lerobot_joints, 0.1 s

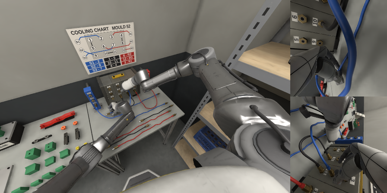R joints 80 46 -107 91 38 -7 -5, 753 -74 166, 67 3 -74, -15 98 -10, 12, tips 16 31 122, 18 71 124, 7 47 80, -11 43 71. L joints 34 1 -48 62 -27 -88 44, 668 101 12, -1 64 -77, -100 -5 -3, 0, tips 18 -39 123, 19 -61 124, 7 -47 74, -11 -43 65. Torso joints 873. Base. Camera 133 -27 712, 65 -22 -73, -32 -95 0
{"right_j1.pos": 80.4, "right_j2.pos": 46.1, "right_j3.pos": -107.1, "right_j4.pos": 91.3, "right_j5.pos": 37.7, "right_j6.pos": -6.9, "right_j7.pos": -5.3, "right_grip.pos": 11, "right_thumb_x.pos": 16.4, "right_thumb_y.pos": 31.0, "right_thumb_z.pos": 122.3, "right_index_x.pos": 17.9, "right_index_y.pos": 70.7, "right_index_z.pos": 123.8, "right_middle_x.pos": 6.8, "right_middle_y.pos": 47.0, "right_middle_z.pos": 79.9, "right_ring_x.pos": -10.5, "right_ring_y.pos": 43.5, "right_ring_z.pos": 70.9, "left_j1.pos": 34.4, "left_j2.pos": 0.6, "left_j3.pos": -47.6, "left_j4.pos": 61.7, "left_j5.pos": -27.4, "left_j6.pos": -87.9, "left_j7.pos": 43.9, "left_grip.pos": 0, "left_thumb_x.pos": 17.7, "left_thumb_y.pos": -39.1, "left_thumb_z.pos": 122.7, "left_index_x.pos": 18.9, "left_index_y.pos": -61.2, "left_index_z.pos": 123.8, "left_middle_x.pos": 7.2, "left_middle_y.pos": -47.0, "left_middle_z.pos": 73.8, "left_ring_x.pos": -10.6, "left_ring_y.pos": -43.4, "left_ring_z.pos": 65.5, "t1.pos": 872.7, "forward.pos": 0.0, "left.pos": 0.0, "turn_left.pos": 0.0}

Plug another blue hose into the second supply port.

{"right_j1.pos": 80.4, "right_j2.pos": 46.1, "right_j3.pos": -107.1, "right_j4.pos": 91.4, "right_j5.pos": 37.7, "right_j6.pos": -6.9, "right_j7.pos": -5.3, "right_grip.pos": 11, "right_thumb_x.pos": 16.5, "right_thumb_y.pos": 30.9, "right_thumb_z.pos": 122.3, "right_index_x.pos": 18.1, "right_index_y.pos": 71.1, "right_index_z.pos": 123.8, "right_middle_x.pos": 6.7, "right_middle_y.pos": 47.4, "right_middle_z.pos": 79.5, "right_ring_x.pos": -10.6, "right_ring_y.pos": 44.0, "right_ring_z.pos": 70.5, "left_j1.pos": 34.3, "left_j2.pos": 1.2, "left_j3.pos": -46.7, "left_j4.pos": 65.6, "left_j5.pos": -27.5, "left_j6.pos": -90.4, "left_j7.pos": 41.4, "left_grip.pos": 0, "left_thumb_x.pos": 18.3, "left_thumb_y.pos": -44.6, "left_thumb_z.pos": 120.6, "left_index_x.pos": 20.1, "left_index_y.pos": -56.0, "left_index_z.pos": 121.4, "left_middle_x.pos": 7.2, "left_middle_y.pos": -47.0, "left_middle_z.pos": 70.8, "left_ring_x.pos": -10.6, "left_ring_y.pos": -43.9, "left_ring_z.pos": 63.4, "t1.pos": 872.7, "forward.pos": -0.1, "left.pos": 0.0, "turn_left.pos": 0.0}
